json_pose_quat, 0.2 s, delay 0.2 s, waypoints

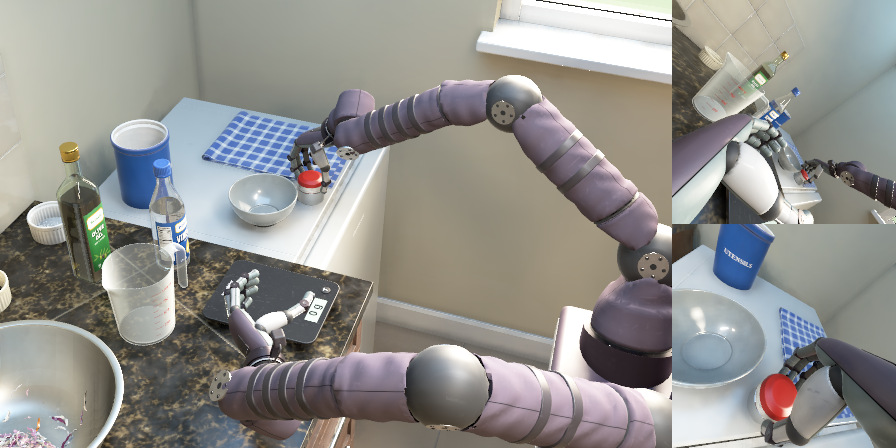R 766 -436 898, 0 0 -100, 89 -45 0, 60, tips 15 4 140, 21 80 141, 4 79 141, -12 72 136, -27 74 121. L 653 47 1029, -13 -99 0, -99 13 0, 90, tips 15 11 139, 21 -94 140, 3 -95 140, -13 -95 136, -27 -97 120. Camera 263 1020 2008, 23 -75 -63, -95 -31 3
{"right": {"position": [0.766, -0.436, 0.898], "rotation": [0.001, 0.853, 0.522, -0.001], "gripper": 0.060, "thumb": [0.015, 0.004, 0.140], "index": [0.021, 0.080, 0.141], "middle": [0.004, 0.079, 0.141], "ring": [-0.012, 0.072, 0.136], "little": [-0.027, 0.074, 0.121]}, "left": {"position": [0.653, 0.047, 1.029], "rotation": [0.532, 0.467, -0.532, 0.465], "gripper": 0.090, "thumb": [0.015, 0.011, 0.139], "index": [0.021, -0.094, 0.140], "middle": [0.003, -0.095, 0.140], "ring": [-0.013, -0.095, 0.136], "little": [-0.027, -0.097, 0.120]}}

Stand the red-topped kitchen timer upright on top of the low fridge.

{"right": {"position": [0.765, -0.436, 0.912], "gripper": 0.090, "thumb": [0.015, -0.011, 0.139], "index": [0.020, 0.094, 0.140], "middle": [0.004, 0.095, 0.141], "ring": [-0.012, 0.094, 0.136], "little": [-0.027, 0.097, 0.121]}, "left": {"position": [0.653, 0.046, 1.030], "rotation": [0.531, 0.469, -0.535, 0.461], "gripper": 0.091, "index": [0.021, -0.095, 0.140], "middle": [0.004, -0.094, 0.141]}}
